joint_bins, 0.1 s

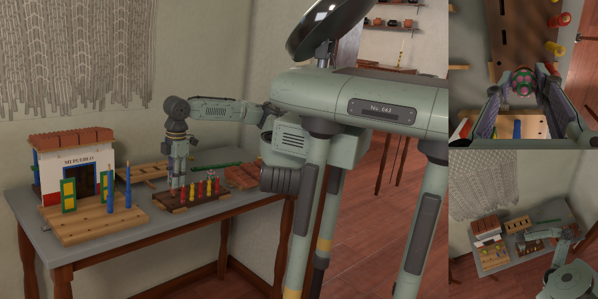R joints 67 100 -75 126 107 -96 -8, 594 -11 63, -1 1 -100, -94 34 1, 33. Torso joints 552. Base. Camera -108 941 590, 45 -83 -33, -86 -50 7

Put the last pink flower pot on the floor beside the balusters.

128 127 127 128 127 129 128 64 128 128 128 128
